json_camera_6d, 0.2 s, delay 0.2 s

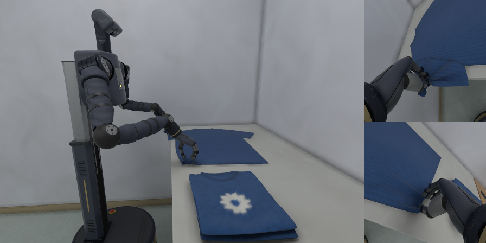R 30 181 992, 2 97 23, 100 -3 5, 24, tips 15 29 123, 21 68 125, 4 68 125, -12 69 121, -28 71 110. L -98 79 1471, 2 97 23, -85 13 -51, 0, tips 15 -36 125, 22 -51 126, 6 -52 126, -12 -47 122, -27 -49 110. Base. Camera 447, -2 -97 -23
{"right": {"position": [0.030, 0.181, 0.992], "rotation": [-0.061, -0.229, 0.972, 0.998, -0.031, 0.055], "gripper": 0.024, "thumb": [0.015, 0.029, 0.123], "index": [0.021, 0.068, 0.125], "middle": [0.004, 0.068, 0.125], "ring": [-0.012, 0.069, 0.121], "little": [-0.028, 0.071, 0.110]}, "left": {"position": [-0.098, 0.079, 1.471], "rotation": [0.525, 0.187, -0.830, -0.851, 0.135, -0.508], "gripper": 0.000, "thumb": [0.015, -0.036, 0.125], "index": [0.022, -0.051, 0.126], "middle": [0.006, -0.052, 0.126], "ring": [-0.012, -0.047, 0.122], "little": [-0.027, -0.049, 0.110]}, "base": [0.000, 0.000, 0.000]}

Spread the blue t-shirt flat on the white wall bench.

{"right": {"position": [0.020, 0.176, 0.990], "rotation": [-0.060, -0.230, 0.971, 0.998, -0.032, 0.054], "gripper": 0.032, "thumb": [0.015, 0.023, 0.124], "index": [0.021, 0.070, 0.125], "middle": [0.004, 0.070, 0.125], "ring": [-0.012, 0.071, 0.121], "little": [-0.027, 0.073, 0.110]}, "left": {"position": [-0.098, 0.079, 1.471], "rotation": [0.525, 0.187, -0.830, -0.851, 0.135, -0.507], "gripper": 0.000, "thumb": [0.020, -0.077, 0.103], "index": [0.019, -0.029, 0.115], "middle": [0.005, -0.041, 0.120], "ring": [-0.012, -0.047, 0.122], "little": [-0.027, -0.049, 0.110]}, "base": [0.000, 0.000, 0.000]}
